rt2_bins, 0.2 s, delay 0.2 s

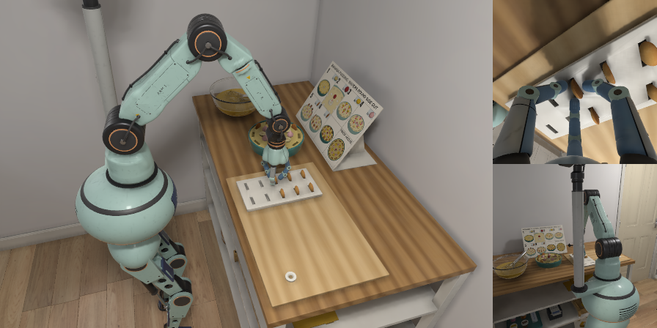R 468 -54 43, 1 0 -100, 50 -86 0, 28, tips 0 -22 146, 19 11 147, -19 11 146. Base. Camera 104 -980 921, 21 74 -63, 96 -27 0

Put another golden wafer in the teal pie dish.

0 128 128 128 128 128 128 234 128 131 128 125 127 128 130 127 128 128 128 128
